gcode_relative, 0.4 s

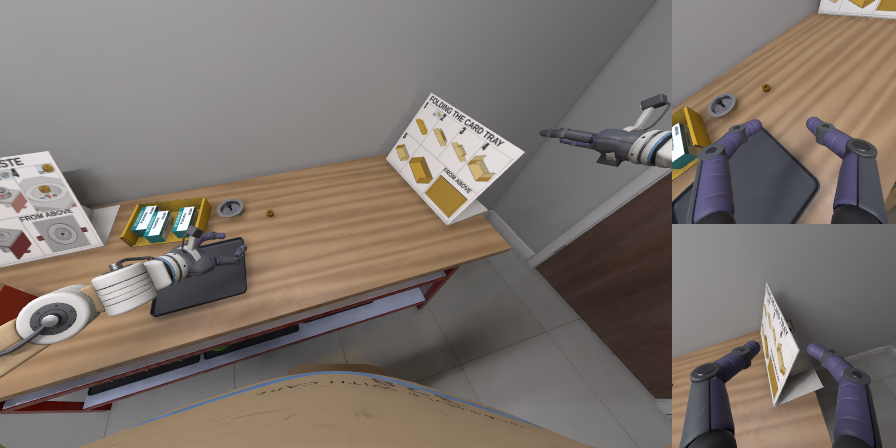R 596 -529 344, 89 23 -40, 10 -94 -32, 55, tips 0 -36 146, 0 35 147. L 418 273 151, 76 -31 -57, -46 -88 -14, 52, tips 0 34 146, 0 -34 147. Base. Head 0 52. Camera 86 6 649, 62 0 -78, 0 -100 0

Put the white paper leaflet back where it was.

T1 G91 G1 X2.1 Y-4.8 Z-3.2 A0.5 B0.0 C0.0 S55.0
T2 G91 G1 X1.0 Y-4.3 Z0.3 A0.2 B0.1 C0.0 S51.9
M100 (base) 49.1 -84.0 9.0
